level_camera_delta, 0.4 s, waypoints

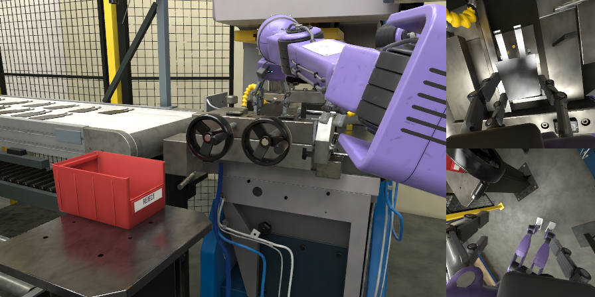R 303 174 804, -39 90 -18, 86 43 27, 128. L 167 157 1195, 2 96 27, 92 9 -38, 80. Camera 1263, 0 25 97, 100 -1 0

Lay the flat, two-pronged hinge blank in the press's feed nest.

R500500499 L499503500500500500512
